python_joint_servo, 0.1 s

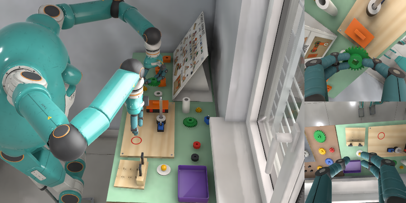R joints 84 85 -49 124 101 -96 -21, 397 -270 262, 0 0 -100, 13 99 0, 25, tips 0 -21 145, 12 21 146, -12 21 146. L joints 86 55 -66 103 -98 89 -85, 483 151 133, 0 0 -100, -87 -49 0, 25, tips 0 23 129, 12 -19 130, -12 -19 131. Torso joints 438. Base. Camera 414 -1147 1114, 3 76 -65, 100 -7 -3
right.servo_j([1.463, 1.482, -0.859, 2.165, 1.764, -1.677, -0.372])
right.gripper.move(0.025)
right.move_thumb(0.000, -0.021, 0.145)
right.move_index(0.012, 0.021, 0.146)
right.move_middle(-0.012, 0.021, 0.146)
left.servo_j([1.498, 0.967, -1.145, 1.802, -1.710, 1.550, -1.482])
left.gripper.move(0.025)
left.move_thumb(0.000, 0.023, 0.129)
left.move_index(0.012, -0.019, 0.130)
left.move_middle(-0.012, -0.019, 0.131)
torso.move(0.438)
base.move(0.000, 0.000, 0.000)

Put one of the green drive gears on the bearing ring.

right.servo_j([1.463, 1.483, -0.858, 2.166, 1.765, -1.676, -0.372])
left.servo_j([1.573, 0.843, -1.151, 1.734, -1.705, 1.593, -1.464])
left.gripper.move(0.010)
left.move_thumb(0.000, 0.019, 0.128)
left.move_index(0.012, -0.016, 0.129)
left.move_middle(-0.012, -0.015, 0.129)
